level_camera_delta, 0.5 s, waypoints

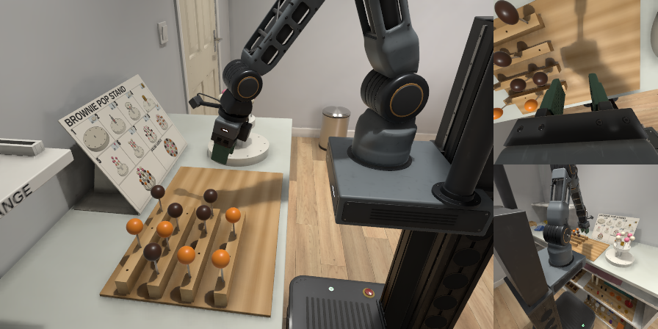R -62 364 683, -27 96 8, 26 0 97, 43. Base. Camera 539, -1 50 86, 100 1 0

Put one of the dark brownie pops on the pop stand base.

R483532416500500504500 B500500500
